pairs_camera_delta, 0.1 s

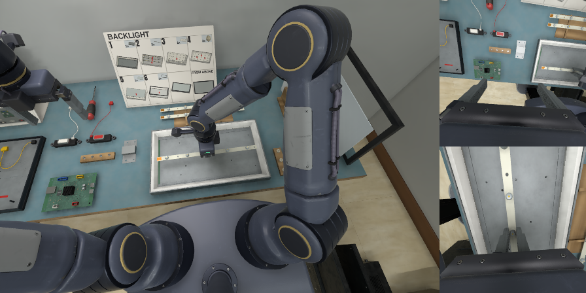R -46 20 743, 0 47 88, -14 -88 46, 15. L -396 -73 494, 0 47 88, 99 -13 7, 110. Base. Head -8 62. Camera 736, 0 -47 -88

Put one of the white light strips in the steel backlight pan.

R: position x=+6 y=+40 z=-9 rotation rx=-0.4 ry=+0.1 rz=+0.2 grip=-5 | L: position x=+0 y=+0 z=+0 rotation rx=+0.1 ry=+0.0 rz=+0.0 | base forward=+0 left=+0 turn_left=+0.0
